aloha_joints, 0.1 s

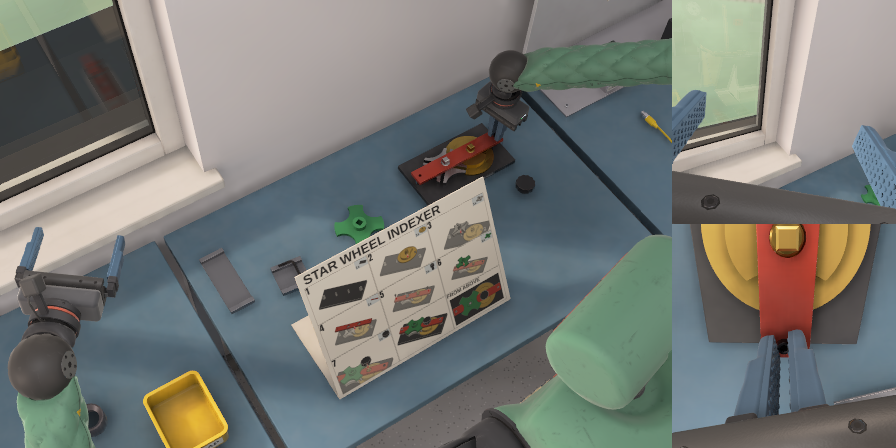R joints 99 57 -120 99 -90 67 -63, 774 -406 55, 1 -1 -100, 97 25 1, 9. L joints 6 65 31 119 -78 49 -20, 661 534 537, 82 -57 -7, -57 -81 -10, 110. Torso joints 725. Base. Camera -133 554 1647, 47 -27 -84, -52 -85 -1
[0.099, 1.134, 0.544, 2.077, -1.366, 0.854, -0.354, 1.00, 1.730, 0.997, -2.087, 1.735, -1.562, 1.168, -1.107, 0.08, 0.725, 0.000, 0.000, 0.000]

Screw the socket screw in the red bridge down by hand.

[0.099, 1.134, 0.544, 2.077, -1.366, 0.854, -0.354, 1.00, 1.725, 1.000, -2.081, 1.733, -1.558, 1.173, -0.632, 0.00, 0.725, 0.000, 0.000, 0.000]
